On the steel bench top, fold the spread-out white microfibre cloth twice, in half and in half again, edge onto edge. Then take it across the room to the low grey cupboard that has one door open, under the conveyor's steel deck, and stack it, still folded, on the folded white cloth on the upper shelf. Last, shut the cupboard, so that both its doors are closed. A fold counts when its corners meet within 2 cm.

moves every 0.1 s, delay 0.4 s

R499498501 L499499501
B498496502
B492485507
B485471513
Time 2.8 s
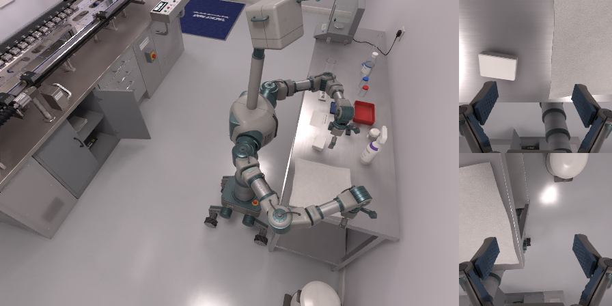C554 R622784362500600500466500406096e545746346 L639787475500600500466500406096e635748553

B479460519
B476454522
B475453522
B477458520
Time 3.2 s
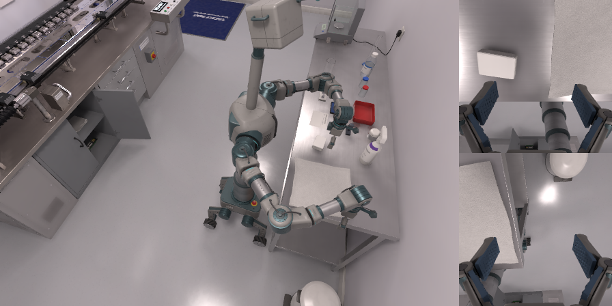C554 R622784363499600499467499406096e544746344 L637788476499600499468499405096e633748552

B482469515
L503500508 B489482509
hold
R504496513
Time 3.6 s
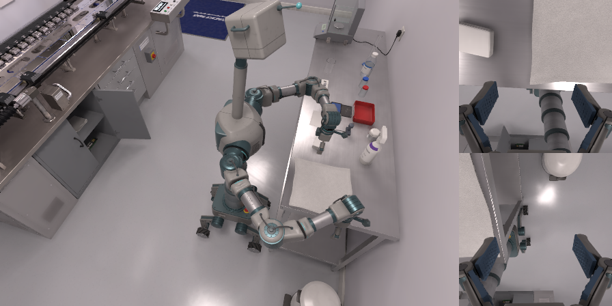C554 R611784350500600500473500404096e536746330 L618787465500600500474500403096e613747542

hold
hold
hold
hold
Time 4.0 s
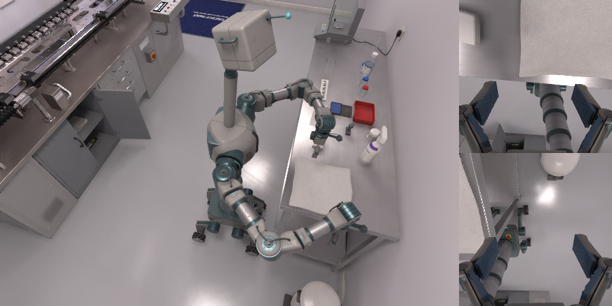C554 R608785347500600501476501403096e535746325 L613787461500600501476501403096e602748541

hold
hold
hold
hold
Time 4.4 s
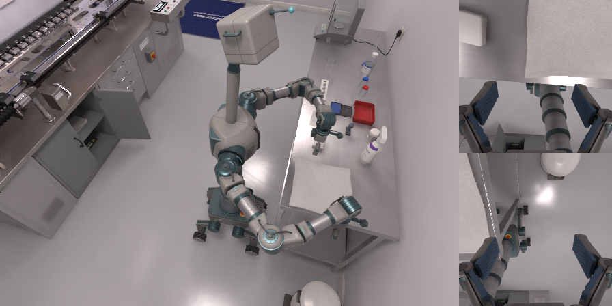C554 R609784350500600499476499403096e535746325 L614787464500600500476499403096e602748541

B500500500
R500498505501500500500
R502500509503501499500
R505502515506501497500
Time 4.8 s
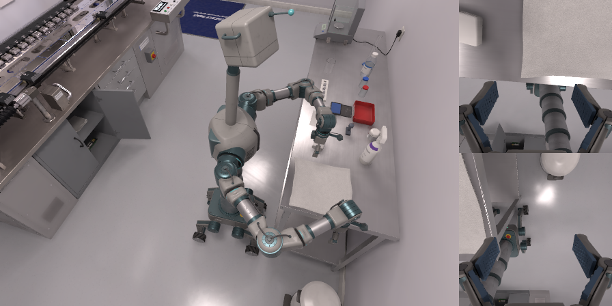C554 R608784348500600500476500403096e534746324 L614787462500600500476500403096e602747539

R507503522509501497500e504501502
R510503529511503496500e505501503
R512502536514504496500e507503504
R513501543517505496500e509505505
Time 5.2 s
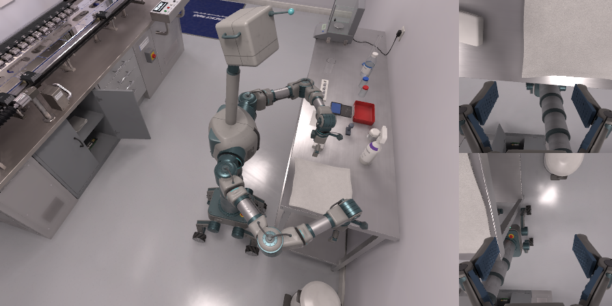C554 R609785350501600502475502403096e534747324 L614787463500600500476500403096e602748540

R514499548520506496500e508507505
R514496553524508496500e509506505
R515491557527510498500e510506506
R516487559529512500500e511509507
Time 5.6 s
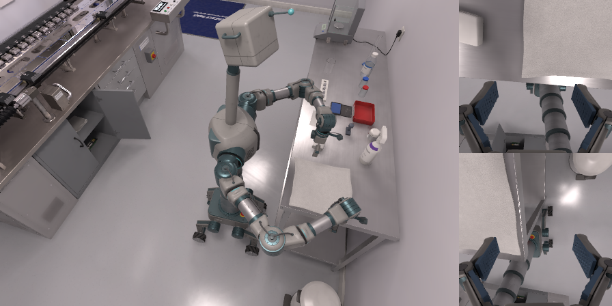C554 R614787362506598519472520406096e536747325 L614787462500600500476500403096e602748539

R518481560532515501500e510510507
R518476558534518504500e510510507
R520473553536519508500e511511508
R523471546537521511500e512511509
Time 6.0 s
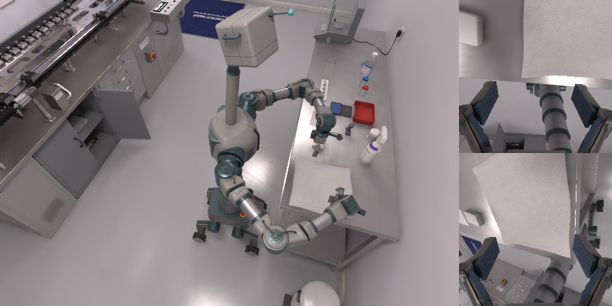C554 R622785387515583553461555426096e540750327 L614787462500600500476500403096e602748539

R528469539538524514500e511512509
R530472530539525518500e511515510
R533477519539526521500e510517510
R536485509538528524500e511515511
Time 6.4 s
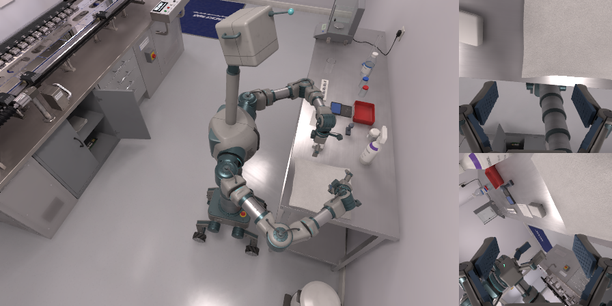C554 R631775412528550582441576474096e544753330 L614787463500600500476500403096e602748539

R537498500537529528500e510516511
R536511493536530531500
R531525488534531533500
R524539485531532534500e510516513
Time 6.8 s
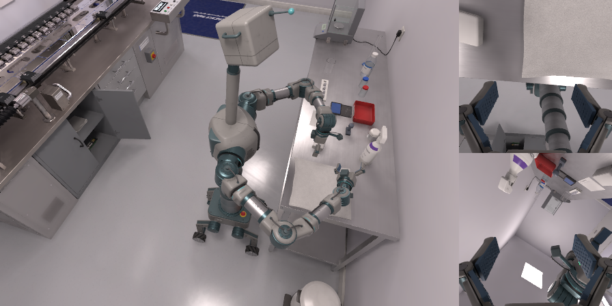C554 R645764423552512585424551539096e548757334 L614787463500600500476500403096e602747539

R516551483529532536500e510517514
R509552485527532537500e511511515
R506533491527530535500e516497518
R504510496527529532500e520481520
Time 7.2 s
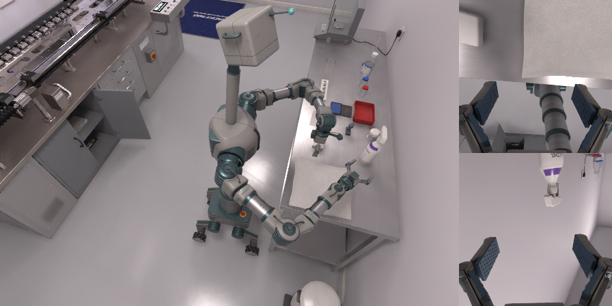C554 R661772419581506558444483581096e552762339 L614787463500600500476500403096e602748539

R501497498525528530500e520472520
R495496498523528529500e518469519
R490500493522530528500e515473518
R486508481521535528500e511480515
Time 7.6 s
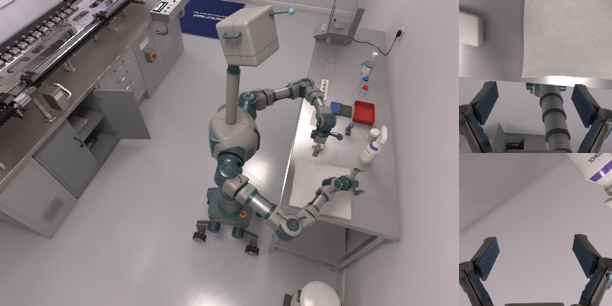C554 R666790414590536527505433574096e557766345 L614787463500600500476500403096e602747539

R483515466521541529500e507487511
R479519458520543528500e503494506
R476517461518542525500e502496504
R473515467515539523500e503497504 L498499499
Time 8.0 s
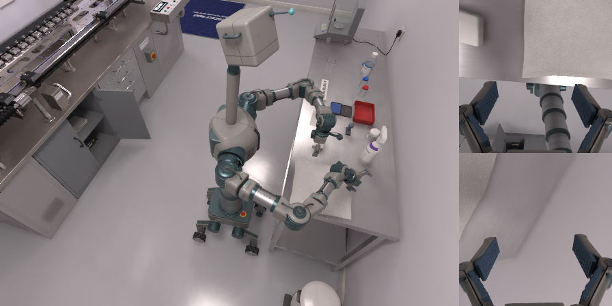C554 R665790412578562510555426538096e564754351 L614787463500600500476500403096e602748539

R473510475512535522500e504498506
R475504481510531519500e503498505
R477500486508527517500e504499506
R479499489506522514500e504499505
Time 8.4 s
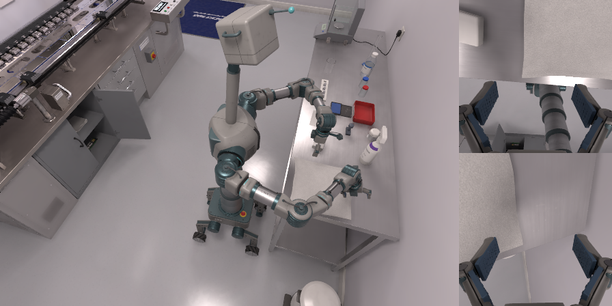C554 R655798395542590494584459464096e565750353 L614787463500600500476500403096e602747540

R483498493504517512500
R487497495503513509500
R490498497503509506500
R494498498502505503500
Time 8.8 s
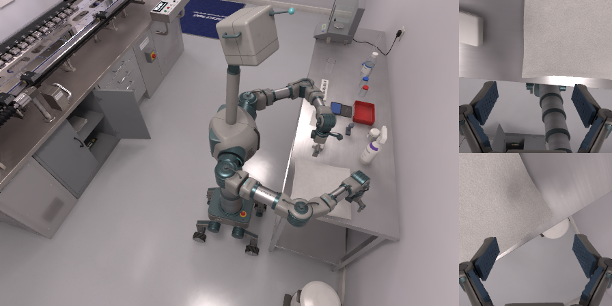C554 R644801387513599496566489425096e565749354 L614787463500600500476500403096e602747539

R497499499500502502500
hold
hold
hold
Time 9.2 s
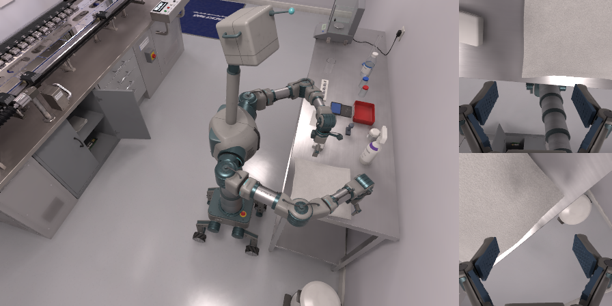C554 R640800385501600500552500415096e565748354 L614787463500600500476500403096e602747539

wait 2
R498497500
hold
R498497500
hold
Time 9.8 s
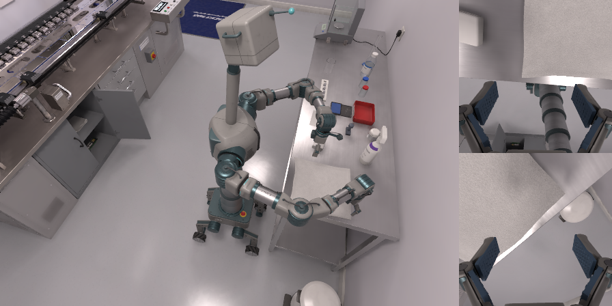C554 R640800385499600500551500414096e566749354 L614787463500600500476500403096e602747539

hold
hold
R500500500500500499496 L507501497500487500496
R501501499500500499493 L516504494500475500493
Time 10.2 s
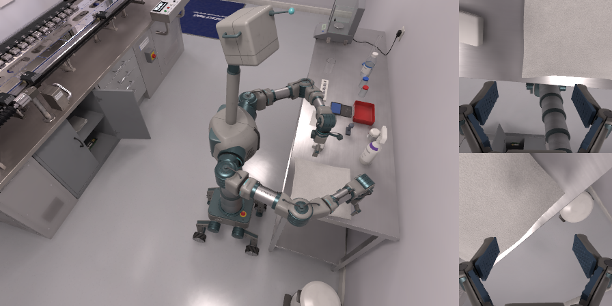C554 R639800385500600500551500414096e565748354 L614787463500600500476500403096e602747539

R502502499 L519505493500471500500
R503502499500500500495 L518505492500470499496
R503502499 L518505493500470499500
R502502499500500500496 L518504493500471499496
R502502500 L518504493500471499500
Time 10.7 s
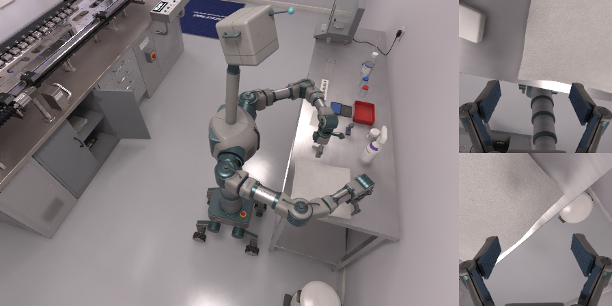C554 R640800385500600500551500414090e565749354 L617788461500600500495500400089e603748538

R502501499500500500496 L518505493500471500496
R502501499 L517505493499471500500
R502502499500500499495 L517505493500471499494
R502502500 L518504493500471499500
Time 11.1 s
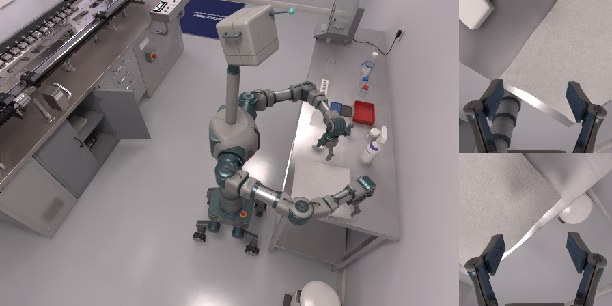C554 R642802384500600500551500414083e567749356 L625790459500600500535500406083e604749533

R502502499500500500494 L518504493500471499495
R502502499 L517504493500471499500
R502501500500500500495 L517504494500471499494
R501501500 L517504494500470499500
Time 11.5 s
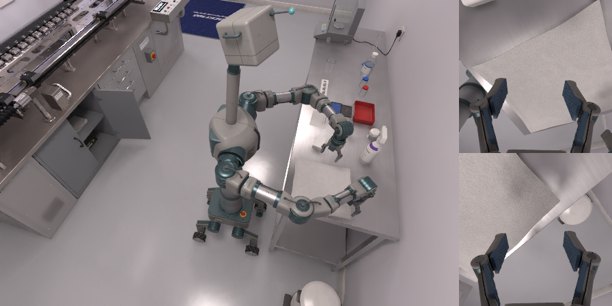C554 R643803384500600500551500414075e567750357 L634793455499600500572501431076e605750528

R502502499500500499493 L517505494500471499493
R503503499 L519507495500472499500
R505504499500500500490 L523510497500473499490
R508506498 L530517502500476499500
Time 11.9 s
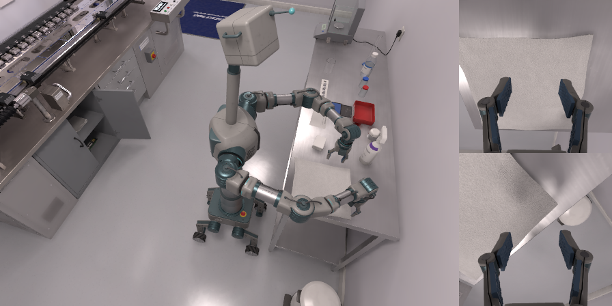C554 R645805384500600500551500414062e568751359 L643796452499600500597501475062e606751521

R511509498500500500489 L536523506500479499489
R512511497 L539526507500480499500
R511511497 L536524507499481499500
R506505498 L520514505500489498500
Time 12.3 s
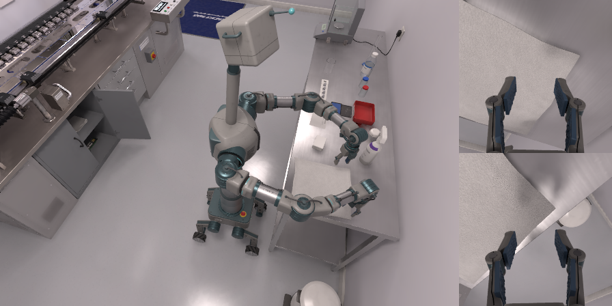C554 R647807383500600500551500414048e570752361 L653800450499600500598501519048e607752514

L505503503500497498500
R497497501
hold
hold
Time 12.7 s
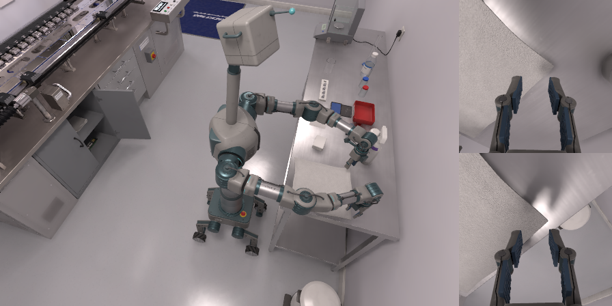C554 R653812381500600501551501414037e573755370 L670811452498600500587502549037e606756500

hold
L497498501
R496499501 L495497501
hold
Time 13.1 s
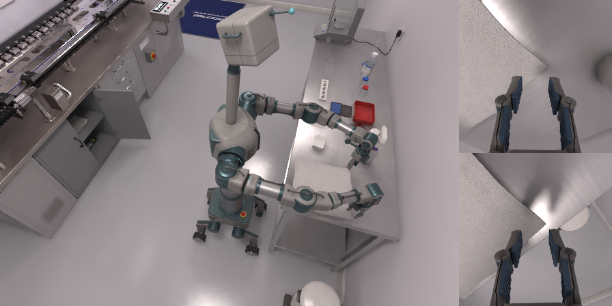C554 R654812381500600500551500414037e574755371 L672812453500600500586500551037e606756499

hold
L498498501
hold
R498503500 L498503502
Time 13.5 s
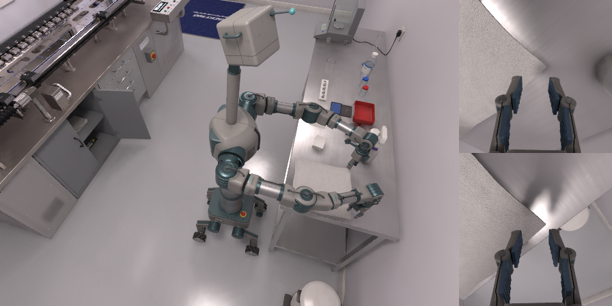C554 R654812381500600500551500414037e574755371 L671812453500600500586500551037e606756500

R501517497 L499519504500499500500
R502527495499499500500 L501531505
R500524497 L501527504500499500500
R498514499 L499514502
R496504500500500499500 L496504501
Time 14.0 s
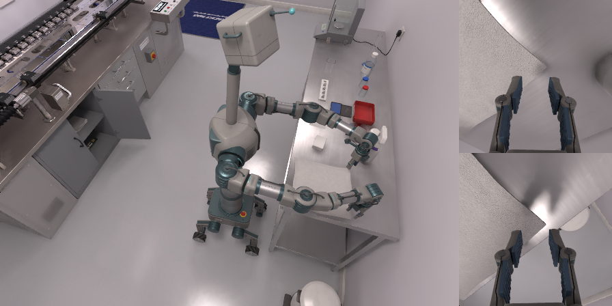C554 R654813381500600500551500414037e574756371 L671813453500600500586500551037e606756500

hold
R496500501
hold
hold
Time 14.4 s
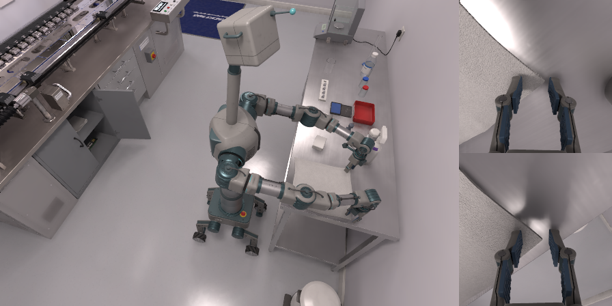C554 R656824380500600500552500415037e575761378 L673824454499600500585500552037e605762498

L498499500
L498500500
L497501501
R496501501 L497501501
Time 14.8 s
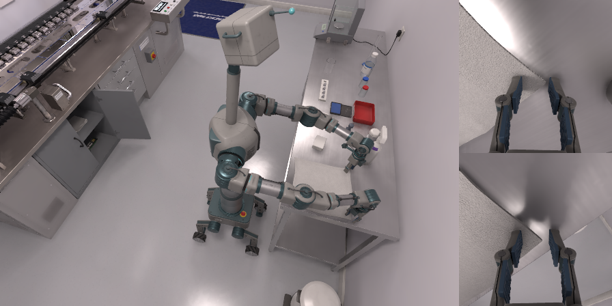C554 R656824380500600500552500415037e575761377 L672824454500600500585500552037e605762498

L498501501
L497502501
R497500500
R497501500 L498501501
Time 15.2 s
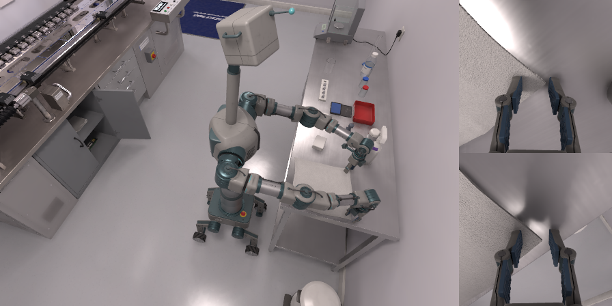C554 R656824380500600500552500415037e575761377 L672825454500600500585500552037e605762498

R496501501500500500492 L498501501501500500493
R496501502 L496501500
R496501502499500500488 L495501499500500499490
R495501503 L496502499500500499490
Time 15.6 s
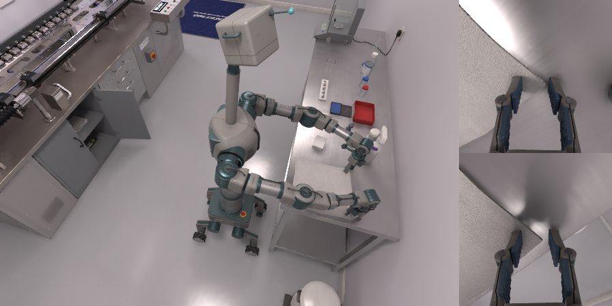C554 R656824380500600500552500415037e575761378 L672825454500600500585500552037e605763498

R495501502499500500490 L496502500500500500490
R496502502500500500500 L496501500
R496502502500500500492 L496502500501500500492
R495501503 L495502500
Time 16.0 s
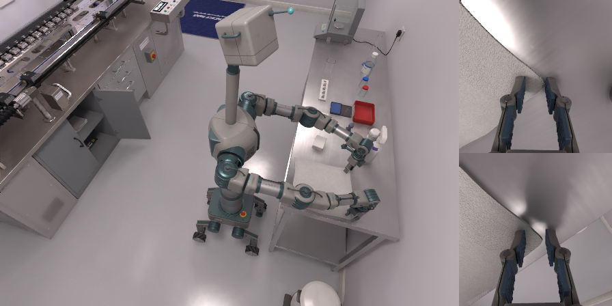C554 R655824381500600500552500415024e575761377 L671825454500600500585500552025e605763498

R495501502 L495501500
R496501502500500500495 L496501500
R496501502 L496501500
R496501501 L496501500
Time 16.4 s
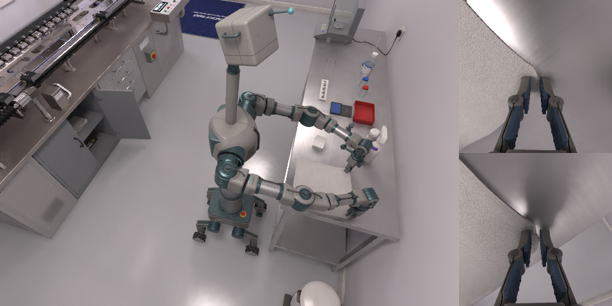C554 R654824382500600500552500415008e574761375 L670825453500600500585500552008e605763499

hold
L497501501500500500495
hold
hold
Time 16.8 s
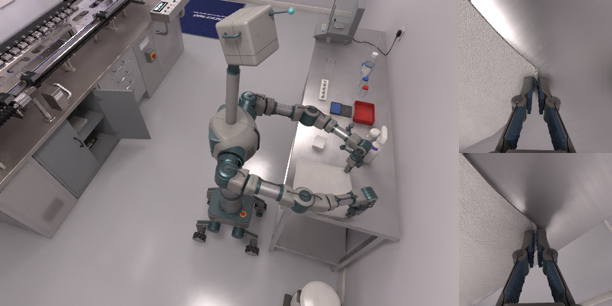C554 R654824383500600500552500415003e574761373 L669825452500600500585500552007e605763500

hold
hold
R486489504500493500500 L487489504500507500500
R473477506500486500500 L475477508500514500500
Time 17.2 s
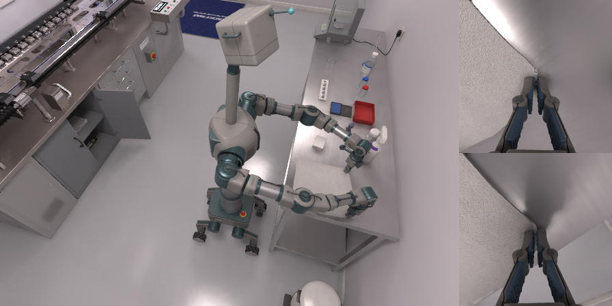C554 R654824383501600500552500415003e574761373 L669825452500600500585500552005e605763501

R468470506500484500500 L470471509500516500500
R469469506501483501500 L470470509500517501500
R473472506501482502500 L472472508500518501500
R476474505500482501500 L475474507500518501500
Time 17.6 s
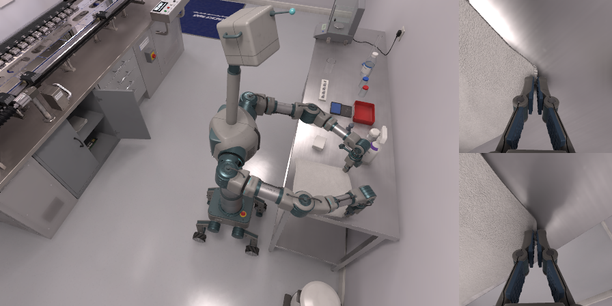C554 R650821384501600499558499419003e572761369 L666823453501600500589499546004e606762505

R476474505500482501500 L476475507500518501500
R474474506500482501500e491487487 L475474507501518501500
R472473507500482501500e490486487 L473473508501518501500
R470473507500482501500 L471473509500518501500
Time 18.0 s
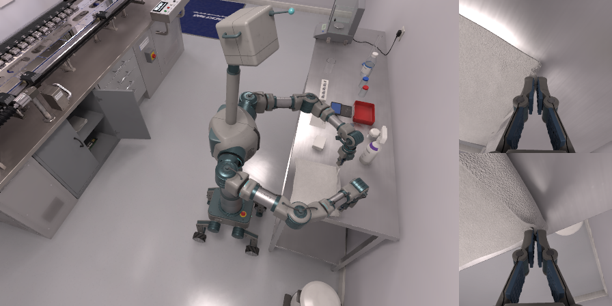C554 R638809387501600500577499437003e565756354 L653811456501600500598499521003e606758520

R468475507501482501500 L468476509500518501500
R466480508501482502500 L467480509501517501500
R466490508500482501500 L467491509501518501500
R467502508500482501500 L467503508500518501500
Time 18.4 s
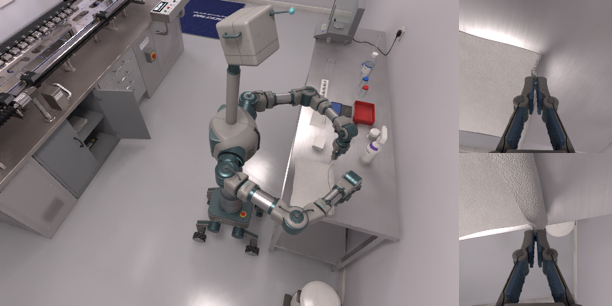C554 R628800389501600499590499456003e560750346 L644802459501600500600499498003e605753529

R467511508500482501500 L468511508500518501500
R468515509500482501500e491506491 L468515508500518501500
R469519509500482501500 L468519508500518501500
R469521508500482501500 L470522507500518501500
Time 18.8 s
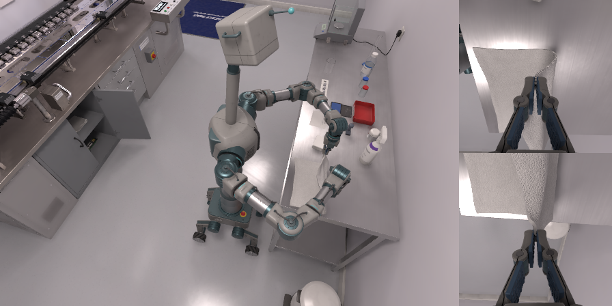C554 R612793393501600500599499485003e554748340 L628795463501600500595499468002e603750537

R472523507501482501500 L473524506500518501500
R475525506501482501500 L475526506500518500500
R478526506500483500500 L478526505500517500500
R480526506500484500500 L480525504500516500500
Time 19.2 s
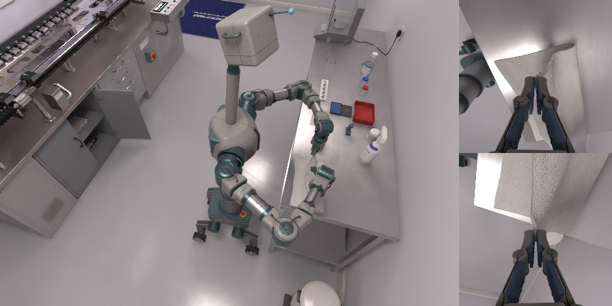C554 R599801396501600499599500512003e550751335 L615803466500600500583500444002e601754543

R483525505500485500500 L483525503500515500500
R486522504500487500500 L487522503500513500500
R492513502500492500500 L492513502500508500500
hold
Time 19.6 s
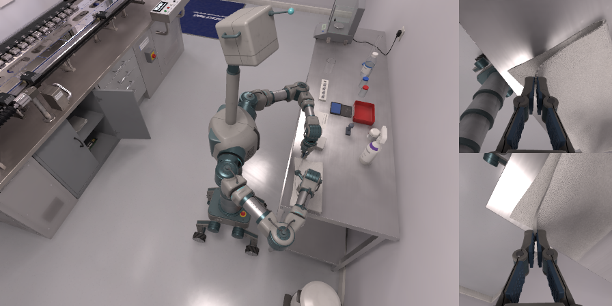C554 R589813399500600500592500538003e546757332 L605814468500600500565500424002e599761547

hold
hold
hold
hold
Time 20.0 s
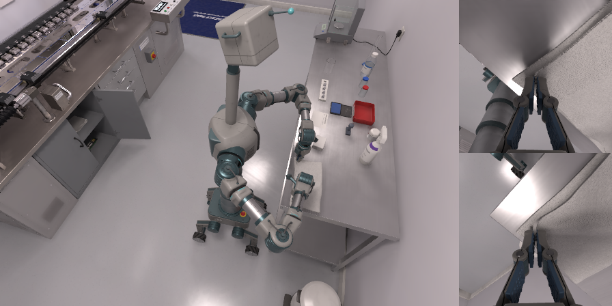C554 R584821401500600500585500552003e545762332 L600823469500600500552500415002e598765548

R500498500 L500499499
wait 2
L499498501
hold
R501497500 L501496500
R511486497 L511485497
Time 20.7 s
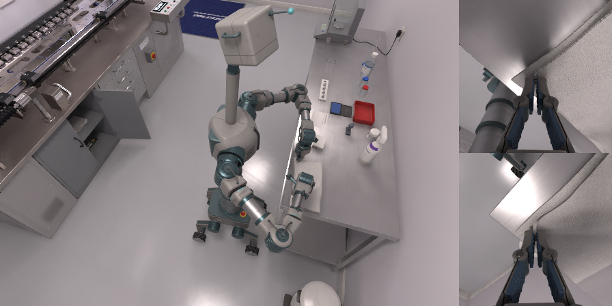C554 R585821400500600500585500552003e545762332 L601823469500600500552500415002e598765548

R522473495 L521473495
R527468494e509482505 L525467495
R528468494500500500500e510482507 L526467495e506481491
R528469494 L527468494500500500500
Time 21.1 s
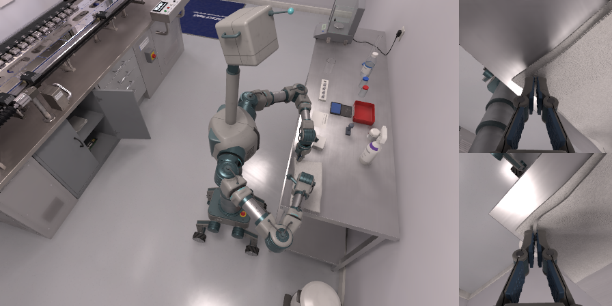C554 R585821400500600500585500552003e545762332 L601822469500600500552500415002e598765548

R529471493500500500500 L529470494
R532474492 L532474494
R534478492 L534477493
R535479492 L535479492
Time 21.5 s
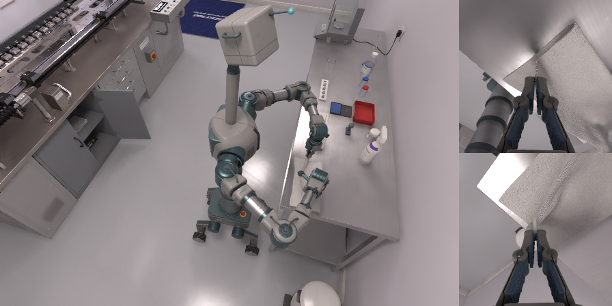C554 R598807397500600500585500552003e548755334 L613808467500600500553500415002e600758545

R531479493 L531479493
R512479497 L512479499500501499500
R490481502e498490498 L490481505
R472492507e491494490 L472492508
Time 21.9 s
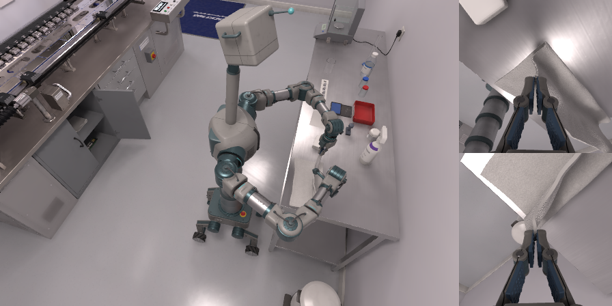C554 R613796394499600501585501552003e554750339 L628797463499600500553500415002e602752539

R462504509 L463505509
R461514509 L462514509
R463519508 L464519509e494507516
R465522508 L465523509
